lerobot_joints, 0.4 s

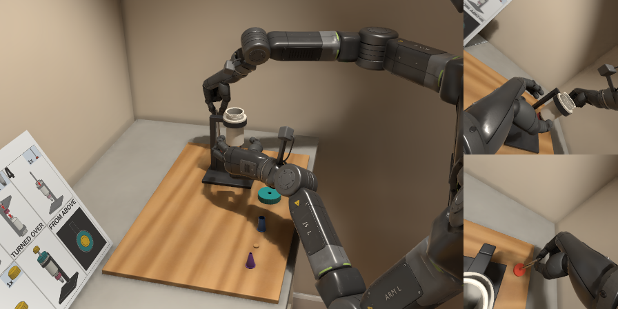R joints 95 42 -87 72 65 -63 41, 677 -289 139, 0 0 -100, 100 -10 0, 0, tips 15 39 124, 16 55 126, 7 45 63, -10 43 56, -22 42 51. L joints 30 -4 -44 97 -25 -38 123, 558 -146 143, 46 -88 -9, -89 -46 0, 58, tips 15 -11 124, 24 -83 125, 6 -83 125, -10 -40 66, -21 -39 60. Torso joints 227. Base. Camera 154 815 700, 35 -80 -49, -92 -40 -1
{"right_j1.pos": 95.5, "right_j2.pos": 41.7, "right_j3.pos": -86.7, "right_j4.pos": 72.0, "right_j5.pos": 65.3, "right_j6.pos": -63.1, "right_j7.pos": 40.9, "right_grip.pos": 0, "right_thumb_x.pos": 15.1, "right_thumb_y.pos": 38.5, "right_thumb_z.pos": 123.8, "right_index_x.pos": 16.4, "right_index_y.pos": 54.8, "right_index_z.pos": 125.6, "right_middle_x.pos": 6.6, "right_middle_y.pos": 44.9, "right_middle_z.pos": 62.7, "right_ring_x.pos": -10.5, "right_ring_y.pos": 42.9, "right_ring_z.pos": 55.8, "right_little_x.pos": -21.9, "right_little_y.pos": 41.5, "right_little_z.pos": 51.1, "left_j1.pos": 29.8, "left_j2.pos": -3.8, "left_j3.pos": -43.5, "left_j4.pos": 97.0, "left_j5.pos": -25.0, "left_j6.pos": -37.8, "left_j7.pos": 122.6, "left_grip.pos": 60, "left_thumb_x.pos": 14.9, "left_thumb_y.pos": -10.6, "left_thumb_z.pos": 124.2, "left_index_x.pos": 23.9, "left_index_y.pos": -83.4, "left_index_z.pos": 125.3, "left_middle_x.pos": 6.4, "left_middle_y.pos": -83.2, "left_middle_z.pos": 124.8, "left_ring_x.pos": -9.9, "left_ring_y.pos": -40.1, "left_ring_z.pos": 66.1, "left_little_x.pos": -20.9, "left_little_y.pos": -38.7, "left_little_z.pos": 59.5, "t1.pos": 227.1, "forward.pos": 0.0, "left.pos": 0.0, "turn_left.pos": 0.0}

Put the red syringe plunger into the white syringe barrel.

{"right_j1.pos": 97.5, "right_j2.pos": 41.5, "right_j3.pos": -85.6, "right_j4.pos": 71.6, "right_j5.pos": 66.5, "right_j6.pos": -65.7, "right_j7.pos": 39.6, "right_grip.pos": 1, "right_thumb_x.pos": 18.0, "right_thumb_y.pos": 54.5, "right_thumb_z.pos": 117.9, "right_index_x.pos": 19.2, "right_index_y.pos": 38.6, "right_index_z.pos": 119.0, "right_middle_x.pos": 6.6, "right_middle_y.pos": 44.9, "right_middle_z.pos": 62.6, "right_ring_x.pos": -10.7, "right_ring_y.pos": 43.2, "right_ring_z.pos": 55.4, "right_little_x.pos": -21.3, "right_little_y.pos": 41.1, "right_little_z.pos": 51.4, "left_j1.pos": 29.8, "left_j2.pos": -3.8, "left_j3.pos": -43.5, "left_j4.pos": 97.0, "left_j5.pos": -25.0, "left_j6.pos": -37.8, "left_j7.pos": 122.6, "left_grip.pos": 60, "left_thumb_x.pos": 14.8, "left_thumb_y.pos": -10.6, "left_thumb_z.pos": 124.3, "left_index_x.pos": 23.6, "left_index_y.pos": -83.3, "left_index_z.pos": 125.0, "left_middle_x.pos": 6.3, "left_middle_y.pos": -83.3, "left_middle_z.pos": 124.9, "left_ring_x.pos": -10.0, "left_ring_y.pos": -40.0, "left_ring_z.pos": 66.7, "left_little_x.pos": -20.6, "left_little_y.pos": -38.7, "left_little_z.pos": 59.6, "t1.pos": 227.1, "forward.pos": -0.1, "left.pos": -0.2, "turn_left.pos": 0.0}
